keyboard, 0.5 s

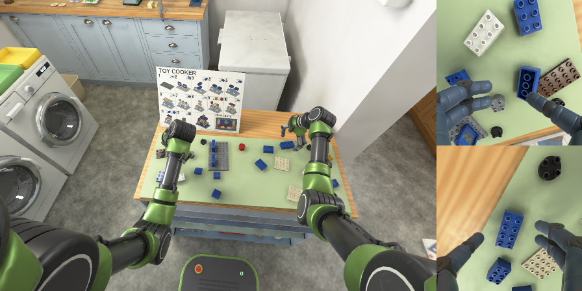R 342 773 550, 0 100 0, 53 0 -85, 73, tips 0 -46 146, 12 45 146, -12 45 147. L -179 754 455, 0 100 0, -82 0 57, 44, tips 0 31 129, 12 -30 130, -12 -30 131. Base. Camera 829, 0 83 56, 100 0 0

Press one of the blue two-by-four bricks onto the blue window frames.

R> a1 f1 q19
